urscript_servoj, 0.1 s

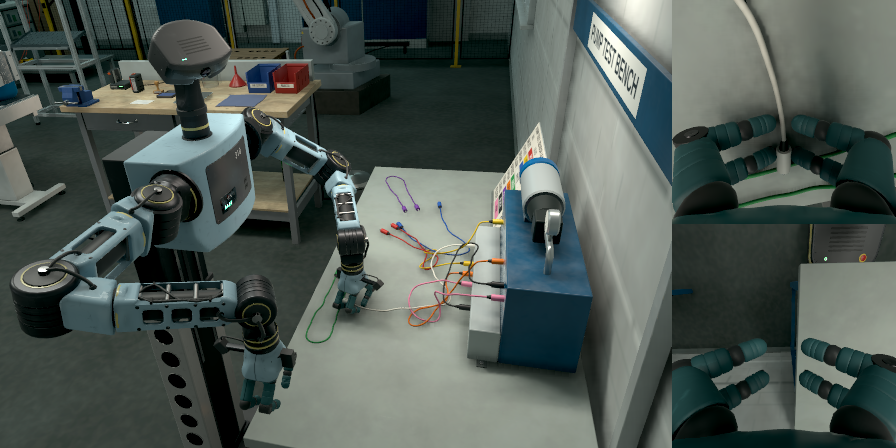R joints 69 98 -79 124 86 -80 -62, 345 -401 184, 0 0 -100, 1 100 0, 29, tips 19 -22 109, 19 23 109, -19 23 109, -19 -23 109. L joints 46 34 -84 103 50 -79 140, 371 95 -8, 1 -1 -100, -35 -94 0, 12, tips 19 14 109, 19 -15 109, -19 -15 108, -19 15 109. Torso joints 813. Base. Camera 673 -991 917, -26 83 -50, 96 26 -6
servoj([1.2020, 1.7045, -1.3810, 2.1717, 1.5077, -1.3970, -1.0833]) # right
rq_move(189) # right
set_thumb([0.019, -0.022, 0.109]) # right
set_index([0.019, 0.023, 0.109]) # right
set_middle([-0.019, 0.023, 0.109]) # right
set_ring([-0.019, -0.023, 0.109]) # right
servoj([0.8025, 0.6012, -1.4621, 1.7933, 0.8732, -1.3825, 2.4350]) # left
rq_move(227) # left
set_thumb([0.019, 0.014, 0.109]) # left
set_index([0.019, -0.015, 0.109]) # left
set_middle([-0.019, -0.015, 0.108]) # left
set_ring([-0.019, 0.015, 0.109]) # left
set_torso([0.813])
set_base([0.000, 0.000, 0.0000])

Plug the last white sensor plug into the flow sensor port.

rq_move(188) # right
servoj([0.8016, 0.6010, -1.4629, 1.7916, 0.8715, -1.3805, 2.4350]) # left
rq_move(247) # left
set_thumb([0.019, 0.009, 0.109]) # left
set_index([0.019, -0.010, 0.109]) # left
set_middle([-0.019, -0.015, 0.109]) # left
set_ring([-0.019, 0.015, 0.110]) # left
set_base([0.000, 0.000, 0.0001])
